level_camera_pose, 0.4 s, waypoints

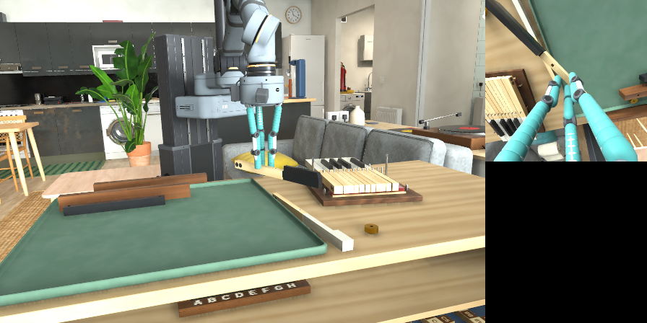R 43 184 834, 0 100 0, -77 0 -64, 20. Base. Camera 303, -1 21 98, 100 4 0
R511546459500600500423500436020 B500500500

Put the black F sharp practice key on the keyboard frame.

R515544462500600500446500416011
